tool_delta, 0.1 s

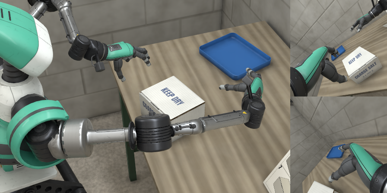R 248 1038 1245, -53 31 79, 82 -4 57, 96, tips 15 -13 123, 24 106 124, 6 106 125, -10 41 66, -21 39 59. L -88 1004 1277, 34 93 15, -84 38 -38, 83, tips 15 2 124, 23 -96 125, 6 -96 125, -10 -41 66, -21 -39 60. Base. Camera 1253, -4 66 75, 100 5 0

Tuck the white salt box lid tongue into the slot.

done
